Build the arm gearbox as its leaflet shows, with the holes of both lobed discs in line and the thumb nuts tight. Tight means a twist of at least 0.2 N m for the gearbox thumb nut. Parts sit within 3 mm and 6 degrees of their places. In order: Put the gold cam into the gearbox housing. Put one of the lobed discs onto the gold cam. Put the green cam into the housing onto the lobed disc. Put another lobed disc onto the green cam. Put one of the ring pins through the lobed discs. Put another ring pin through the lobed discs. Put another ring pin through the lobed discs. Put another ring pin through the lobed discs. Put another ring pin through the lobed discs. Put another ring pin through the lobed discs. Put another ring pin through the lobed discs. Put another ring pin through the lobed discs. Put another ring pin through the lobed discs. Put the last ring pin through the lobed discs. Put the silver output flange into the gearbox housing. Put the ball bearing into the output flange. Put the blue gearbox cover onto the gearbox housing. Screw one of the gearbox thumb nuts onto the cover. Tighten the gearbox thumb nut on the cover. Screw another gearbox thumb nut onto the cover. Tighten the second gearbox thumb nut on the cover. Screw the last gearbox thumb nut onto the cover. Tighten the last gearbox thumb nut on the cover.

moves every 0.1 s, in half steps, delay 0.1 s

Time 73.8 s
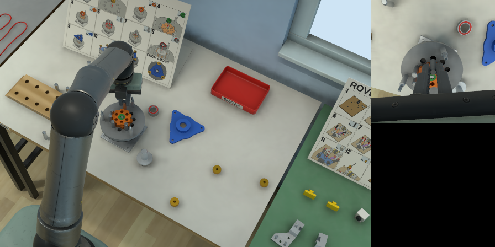C559 R464841473500600499600500495011e449736397

R500524500503502499500
R500520500
R500512500500500500500
hold
hold
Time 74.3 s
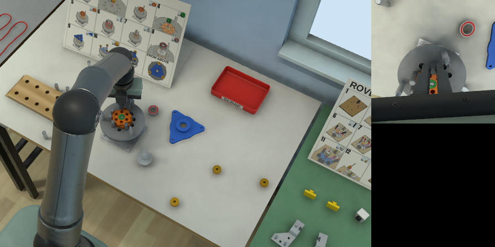C559 R464846473500600500600500494011e450737399

R500502500500500500510
R500502500500500500507
hold
hold
R500492500
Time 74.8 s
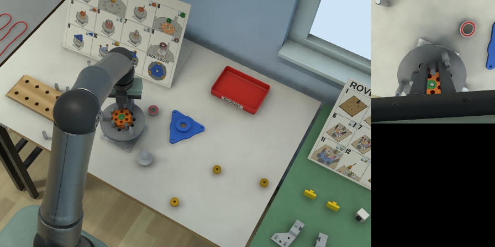C559 R464846473500600500600500494018e450737399

R500478500
R493466510
R482460526500498500500
R468474549
R455500569500498500500
